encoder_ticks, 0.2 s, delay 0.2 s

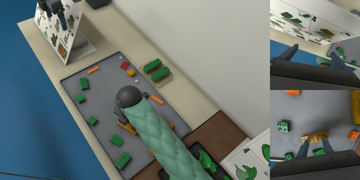R joints 69 39 -86 120 -110 90 -111, 614 -65 829, 1 0 -100, 20 -98 0, 43. L joints 67 73 -63 114 86 -97 39, 671 466 996, 0 0 -100, 0 -100 0, 110. Torso joints 664. Camera 383 -284 1594, 41 35 -84, 71 -70 5
2830,2490,1069,3409,799,3069,784,43,2812,2875,1326,3342,3021,949,2495,110,664

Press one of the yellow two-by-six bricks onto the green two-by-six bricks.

2828,2490,1068,3409,799,3069,784,83,2812,2875,1326,3343,3021,948,2495,110,664
